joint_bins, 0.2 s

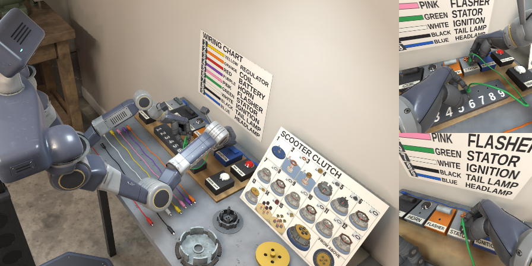R joints 10 52 -27 52 43 -58 18, 698 -65 64, -2 54 -84, 100 1 -2, 0, tips 14 38 124, 17 58 126, 7 45 63, -10 43 57, -22 42 51. L joints -20 32 9 83 14 -72 24, 585 -10 65, -2 -55 -84, -100 -1 4, 0, tips 15 -37 124, 16 -57 126, 7 -45 63, -10 -43 56, -22 -42 51. Torso joints 560. Base. Camera -101 -1022 1114, 46 62 -63, 82 -57 4

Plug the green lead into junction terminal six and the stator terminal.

128 128 128 129 128 128 129 1 126 113 134 126 144 135 128 128 128 128 128 128 128 128 128 128 128 128 129 128 127 129 0 128 144 134 125 114 134 128 128 128 128 128 128 128 128 128 128 128 128 128
